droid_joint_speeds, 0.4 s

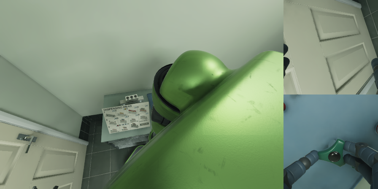R joints 70 -12 92 -26 -46 -138, 166 -561 66, 0 0 -100, 16 99 0, 36, tips 0 -26 144, 12 27 147, -12 27 146. L joints 36 -13 114 2 -96 -20, 427 422 208, 68 18 -71, -68 -18 -71, 126, tips 0 75 145, 12 -74 147, -12 -74 147. Torso joints 838. Base. Head -52 55. Camera 76 -58 1014, 35 -45 -82, -79 -61 0

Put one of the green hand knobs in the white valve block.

[-0.02, -0.05, 0.44, 0.13, -0.34, -0.21, 0.83, 0.000, 0.000, 0.000, 0.000, 0.000, 0.000, 0.000, 0.000, 0.000, 0.00, 0.00, 0.00, 0.00, 0.00, 0.00, 0.00, 0.000, 0.000, 0.000, 0.000, 0.000, 0.000, 0.000, 0.000, 0.000, 0.000, 0.000, 0.000, 0.000, 0.00, 0.00]
